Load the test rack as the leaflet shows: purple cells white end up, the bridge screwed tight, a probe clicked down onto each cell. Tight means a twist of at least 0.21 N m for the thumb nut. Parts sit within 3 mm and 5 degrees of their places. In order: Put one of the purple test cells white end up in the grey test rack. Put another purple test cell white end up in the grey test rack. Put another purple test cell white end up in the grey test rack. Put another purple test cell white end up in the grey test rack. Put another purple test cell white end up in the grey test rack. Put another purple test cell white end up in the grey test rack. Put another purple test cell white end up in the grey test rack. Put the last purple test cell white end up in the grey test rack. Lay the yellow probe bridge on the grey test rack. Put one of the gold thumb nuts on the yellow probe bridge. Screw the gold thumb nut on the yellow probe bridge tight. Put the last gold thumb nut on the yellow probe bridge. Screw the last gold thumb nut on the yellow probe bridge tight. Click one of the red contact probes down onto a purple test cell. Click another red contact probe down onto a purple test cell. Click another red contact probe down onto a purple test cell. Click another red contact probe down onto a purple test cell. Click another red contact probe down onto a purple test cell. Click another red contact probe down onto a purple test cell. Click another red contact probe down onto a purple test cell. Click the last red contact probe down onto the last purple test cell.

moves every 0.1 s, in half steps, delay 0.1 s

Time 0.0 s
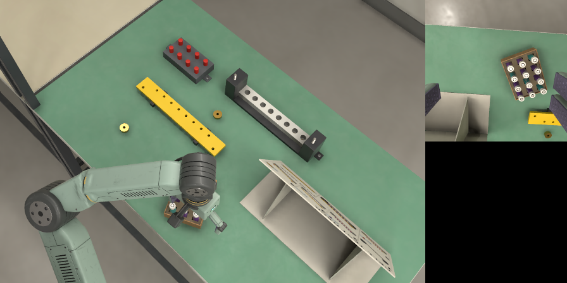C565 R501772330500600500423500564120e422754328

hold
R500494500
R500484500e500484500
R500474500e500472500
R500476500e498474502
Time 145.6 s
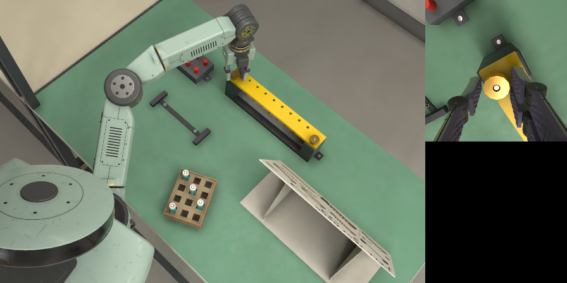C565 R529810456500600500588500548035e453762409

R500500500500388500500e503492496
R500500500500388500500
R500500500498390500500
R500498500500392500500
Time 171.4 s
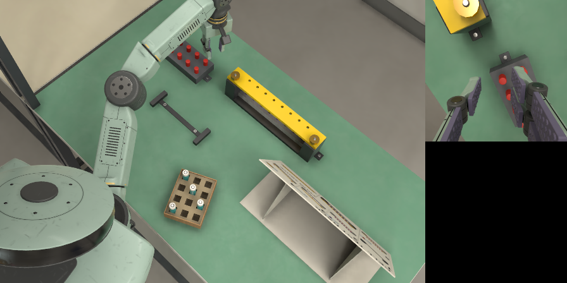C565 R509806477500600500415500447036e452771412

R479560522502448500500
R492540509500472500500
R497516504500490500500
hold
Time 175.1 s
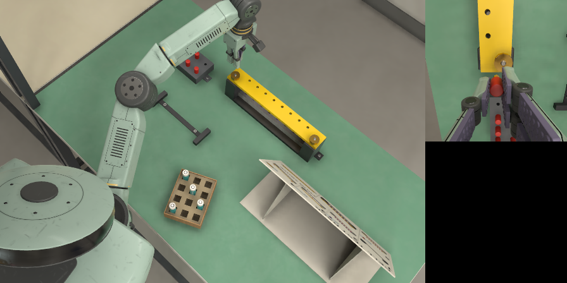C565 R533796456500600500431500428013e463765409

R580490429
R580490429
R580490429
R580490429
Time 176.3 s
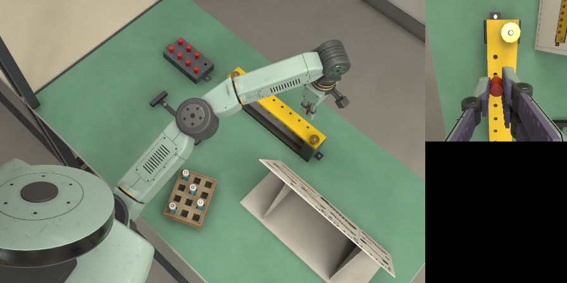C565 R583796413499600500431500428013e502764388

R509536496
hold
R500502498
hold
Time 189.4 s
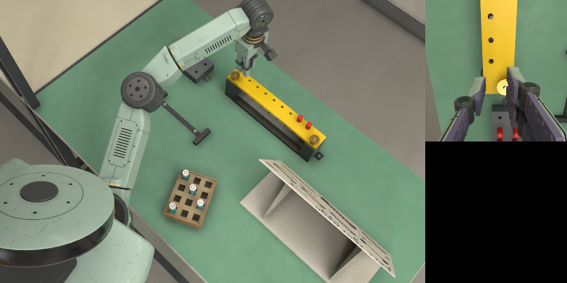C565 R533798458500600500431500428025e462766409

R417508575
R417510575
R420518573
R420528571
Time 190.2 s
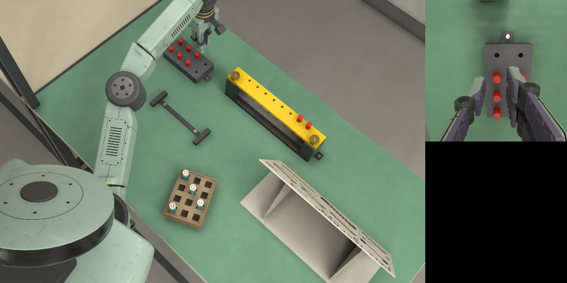C565 R501813486500600500431500428025e451774413

R485590513
R495572503
R500540500
hold
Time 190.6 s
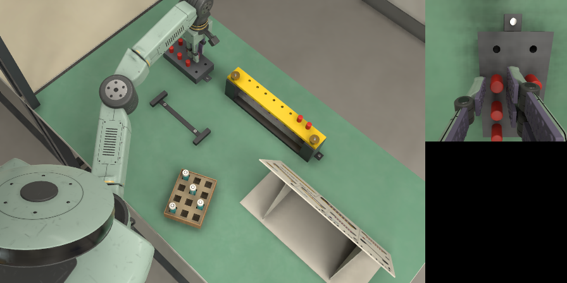C565 R499828487500600500431500428025e446781415

hold
hold
R500500500498500500475
hold
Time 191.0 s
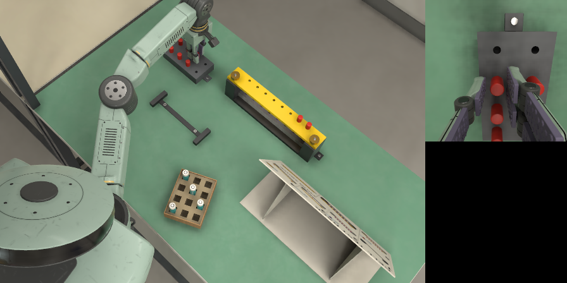C565 R499828487500600500431500428025e446781415

hold
hold
hold
hold
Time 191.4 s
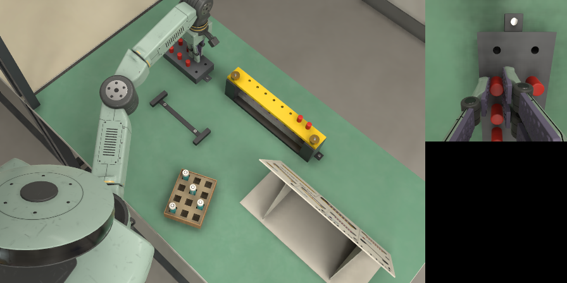C565 R499828487500600500431500428014e447781415

hold
hold
hold
hold
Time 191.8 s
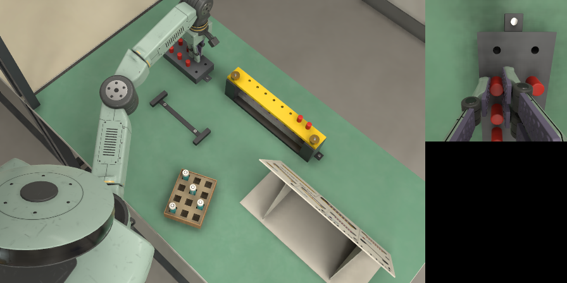C565 R499828487500600500431500428013e447781415

R500470500
R500440500
R500422498
R503422495
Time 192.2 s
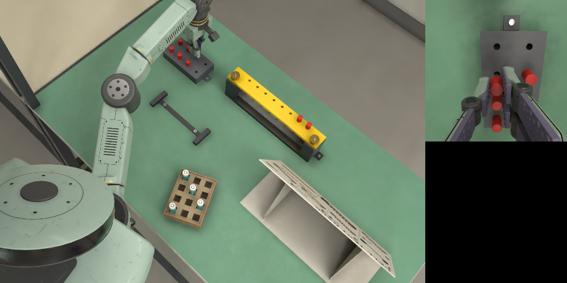C565 R499818487500600500431500428013e450776414

R507424487
R515430475
R533448450
R552470427
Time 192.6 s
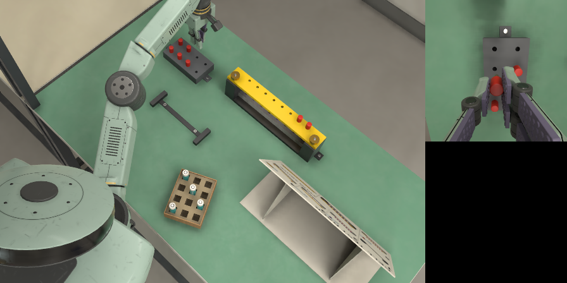C565 R503803481500600500431500428013e451769412

R567480420
R578480420
R583480425
R582478429
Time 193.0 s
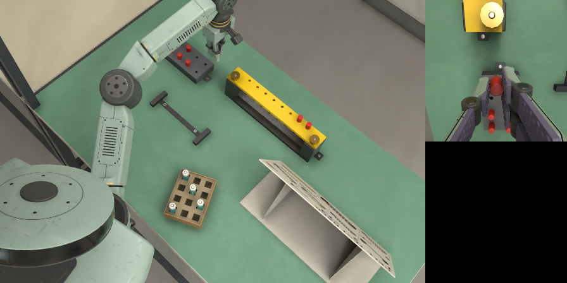C565 R519799465500600500431500428013e452766411

R586478430
R585480432
R585480434
R585480434
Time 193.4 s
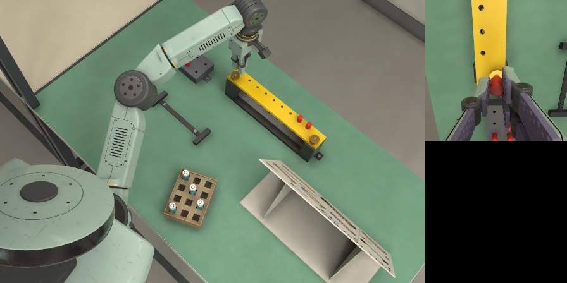C565 R537794450500600500431499428013e463763408

R587478432
R585480434
R587482432
R585492434
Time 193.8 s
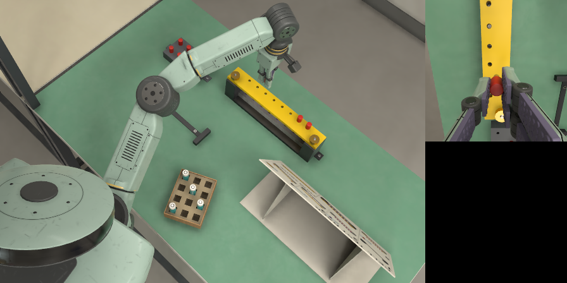C565 R556790436500600499431499428013e479761402

R582514437
R573538443
R548556463
R522558482
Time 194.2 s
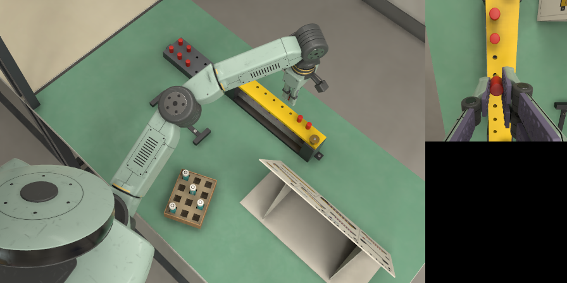C565 R571796424499600500431499428013e490764397

R505540497500500498500
R500516500
R500502500
hold
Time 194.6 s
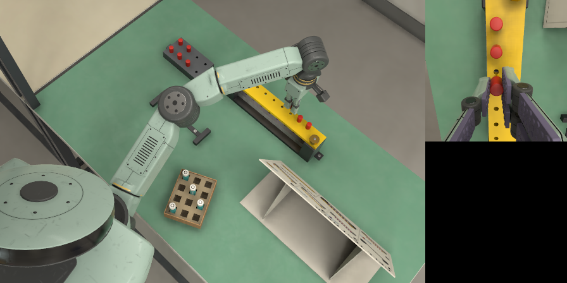C565 R572802424500600500431500428013e489767399

hold
hold
R500510500
R500520500
R500524502
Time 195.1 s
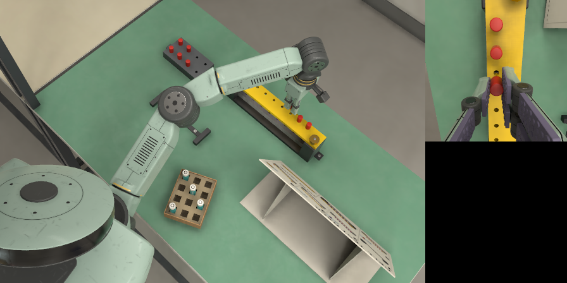C565 R572804424500600500431500428013e488767400

R500522500
R500526500
R500530500
R500534502
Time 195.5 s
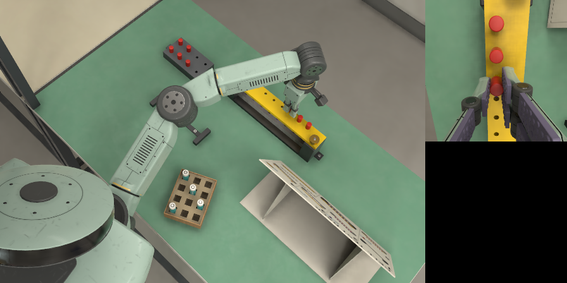C565 R572809424500600500431501428013e487770401

R500530502
hold
R500516500
hold
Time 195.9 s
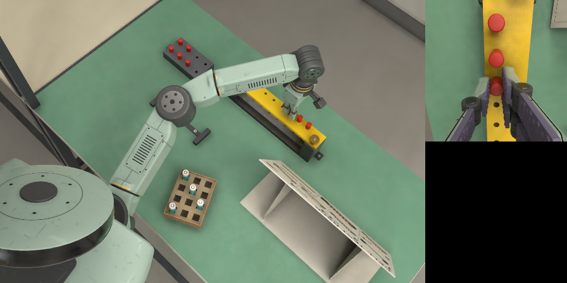C565 R572811424501600500431501428013e486771402

hold
R500506502
R500500502
R500498500
R500498500
hold
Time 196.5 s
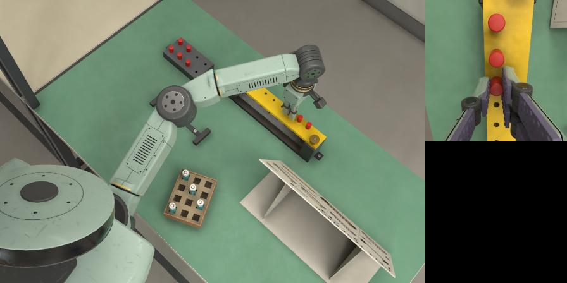C565 R572811424500600500431500428013e487771402

hold
R500498500500500500511
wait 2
R500500500
hold
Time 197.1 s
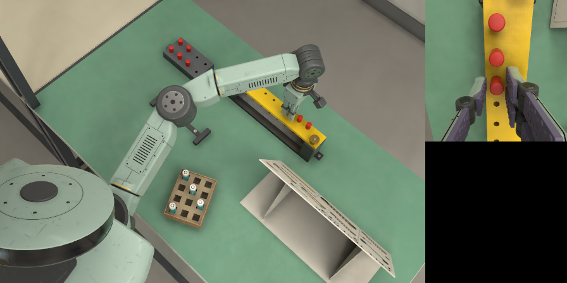C565 R572810424500600500431500428025e487771402

hold
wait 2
R500472500
R498442502
R483420511
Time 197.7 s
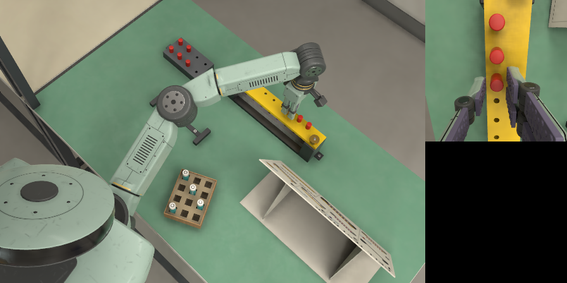C565 R572805424500600500431500428025e488768400

R464422525
R440444545
R423474556
R414498560
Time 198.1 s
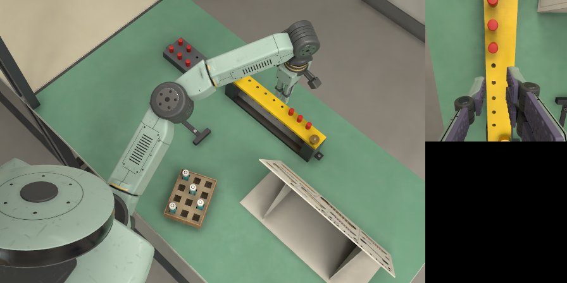C565 R560793432500600500431500428025e480762402

R417512558
R417518558e430516533
R414520560
R414520562
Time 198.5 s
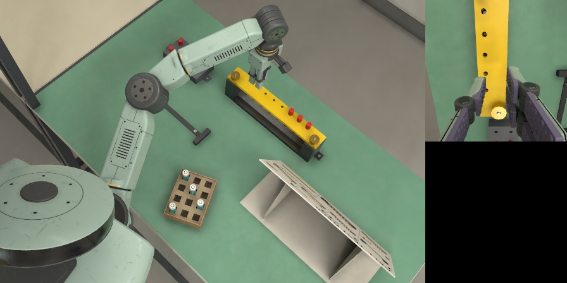C565 R541796445501600500431500428025e464765408

R416518560
R417518558
R414520560
R412520562
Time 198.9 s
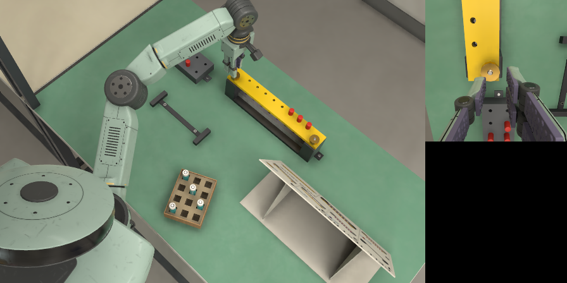C565 R523800458500600500431500428025e450767411

R416520560
R417522558
R417526558
R421536555
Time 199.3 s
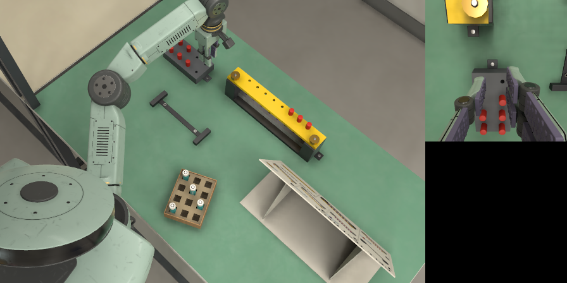C565 R504805470500600500431500428025e440770412

R430550551
R445572540
R462586527
R481582512
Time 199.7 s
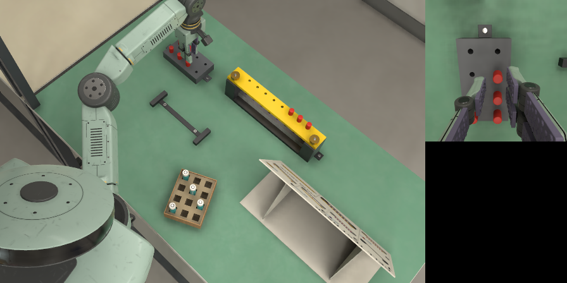C565 R492819479500600500431500428025e432777414

R493568503
R502536498
R502510500
R500500500
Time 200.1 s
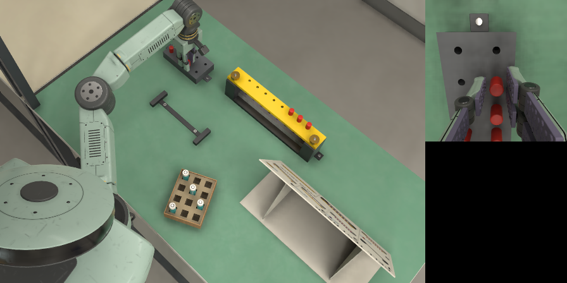C565 R491828479500600500431500428025e430782414

hold
R500500500500498500476
hold
hold
hold
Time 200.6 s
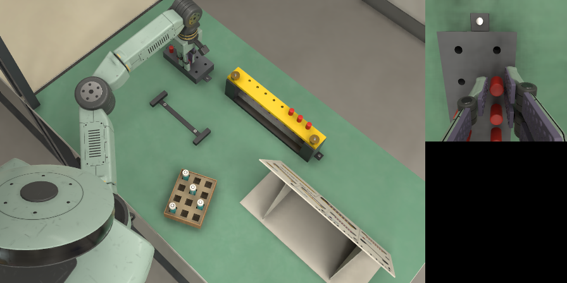C565 R491828479500600500431500427015e430782414

hold
hold
hold
hold
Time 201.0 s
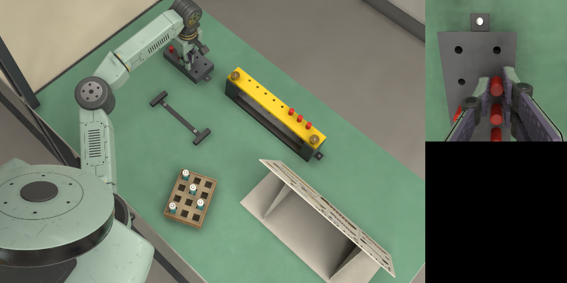C565 R491828479500600500431500427014e430782414

hold
hold
R500472500
R500442498
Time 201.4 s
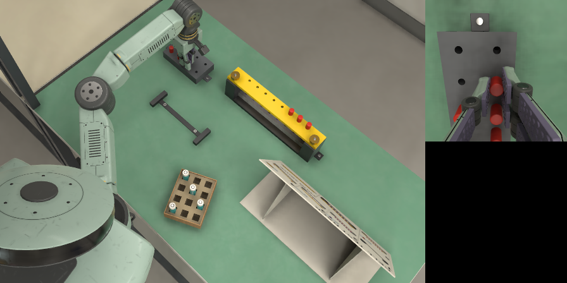C565 R491828479500600500431500427013e430781414

R509416494
R521410486
R540418474
R559430459
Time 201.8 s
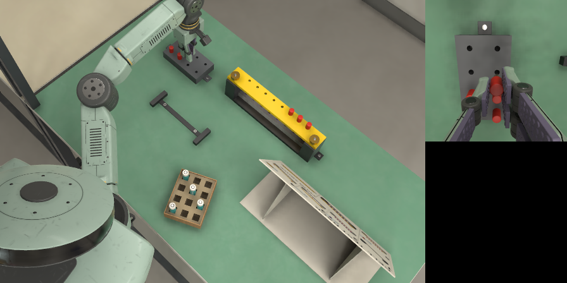C565 R494810477500600500431500427013e436772413

R574448450
R581464445
R585472442
R585476442
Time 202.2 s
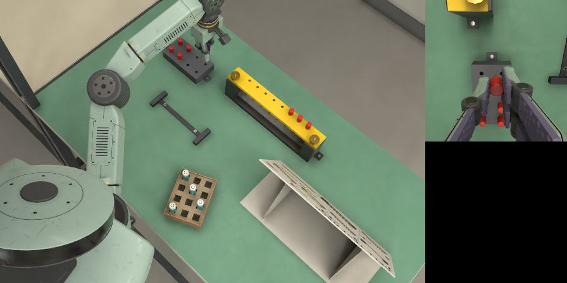C565 R510800467500600500431500427013e446767412

R585478442
R587478442
R588478440
R583478442
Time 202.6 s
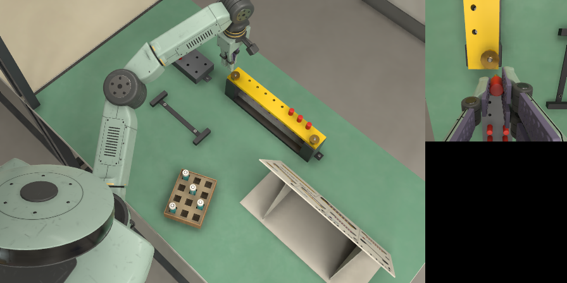C565 R529795454500600500431500427013e458764409

R585478442
R583480444
R585484442
R586492440
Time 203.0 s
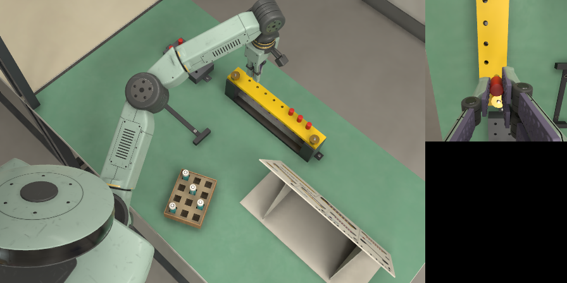C565 R548791442500600500431500427013e474761404

R581516445
R571540453
R545554470
R521556486
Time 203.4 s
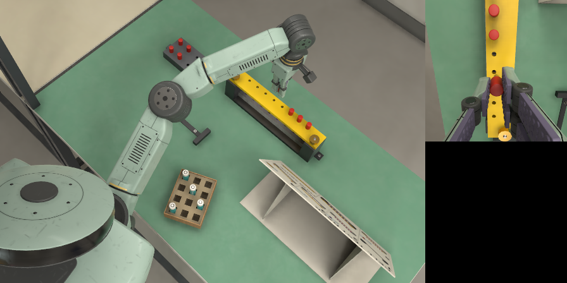C565 R564795431500600500431500427013e485765400

R505536497
R500514500
R500500500500502500500
hold
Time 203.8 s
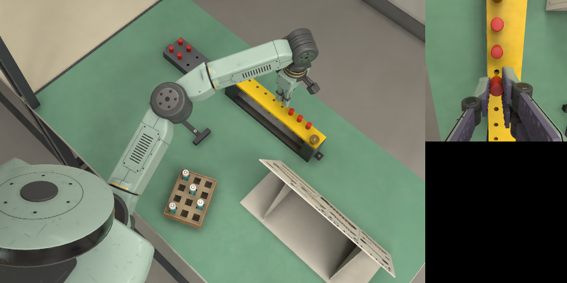C565 R566802430500600500431500427013e484767402

R500500500
hold
R500502500
R500510498
R500518498
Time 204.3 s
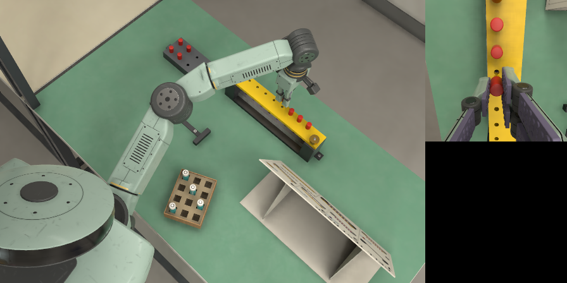C565 R566803430500600500431500428013e484767402

R500522500
R500524502
R500526500
R500530500
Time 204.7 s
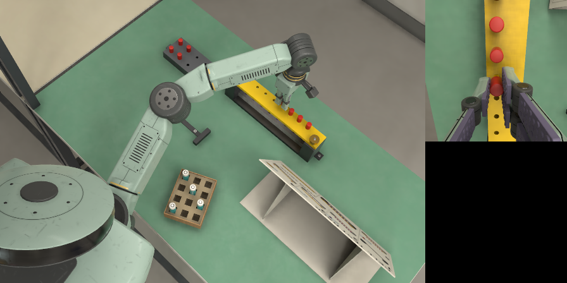C565 R566807430500600500431500428013e482769404

R500534500
R500528500
R500526500
hold
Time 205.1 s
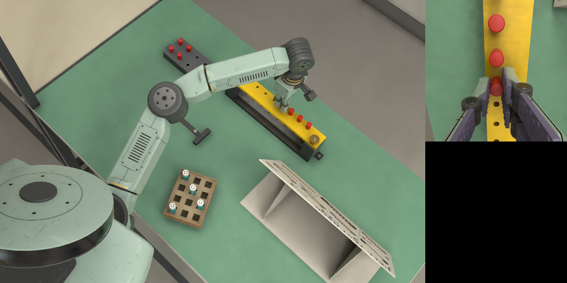C565 R566811430500600500431501428013e481771405

hold
R500506500
R500500500
R500498500
hold
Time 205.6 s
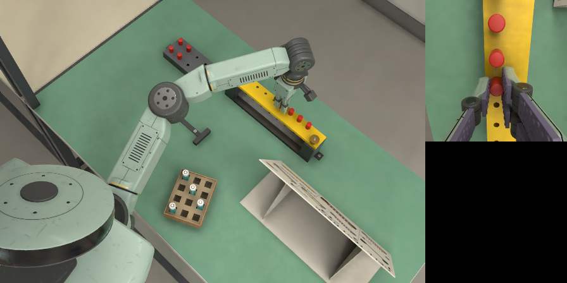C565 R566811430500600500431500428013e481771405

hold
R500498500500500500511
hold
hold
hold
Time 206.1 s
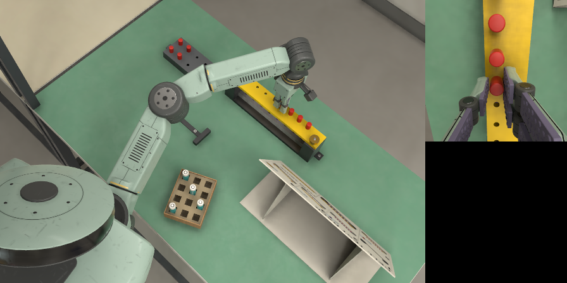C565 R566811430500600500431500428024e482771405

hold
hold
R500482500
R500464500
R500458498
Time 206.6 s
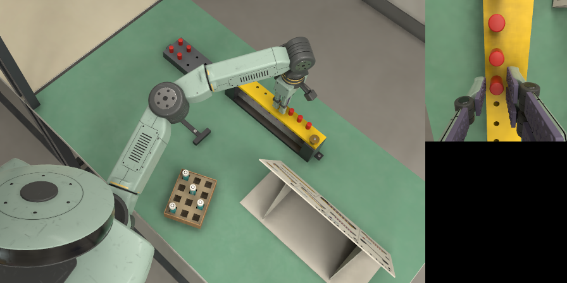C565 R566808430500600500431500428025e482769404

R500464498
R500480500
R500492500
hold
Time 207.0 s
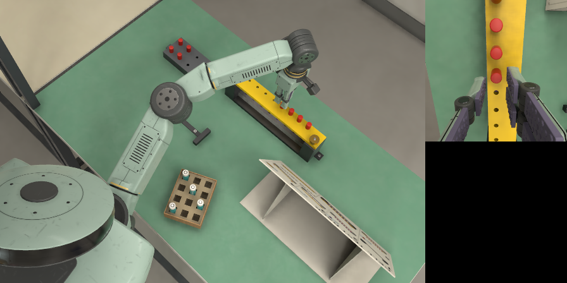C565 R566802430500600500431500428025e484767402

hold
B500501500
B502506500
B504514500
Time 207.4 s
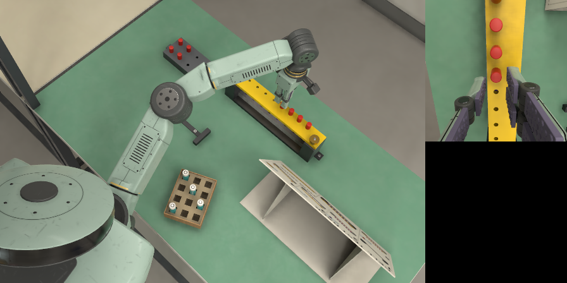C565 R565802430500600500431500428025e483767403

B507523500
B509530500
B510533500
B510532500
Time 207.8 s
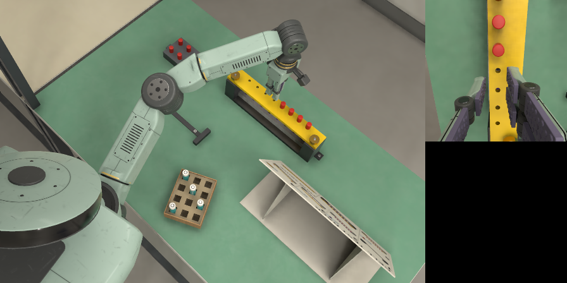C565 R557802440500600500431500428025e475767412

B509528500
B507520500
B503510500
hold
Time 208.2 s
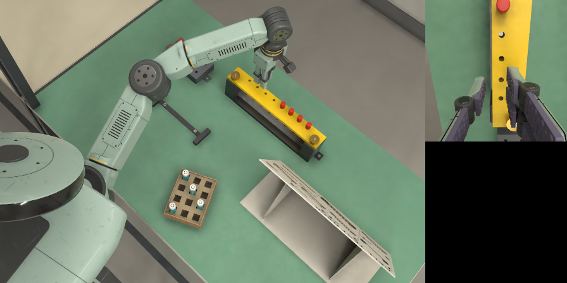C565 R550802447500600500431500428025e468767419

hold
hold
hold
hold
hold
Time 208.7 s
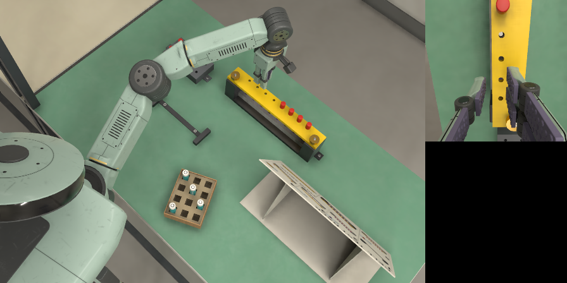C565 R551802447500600500431500428025e469767419

R478502520
R451504539
R431506557
R424508564
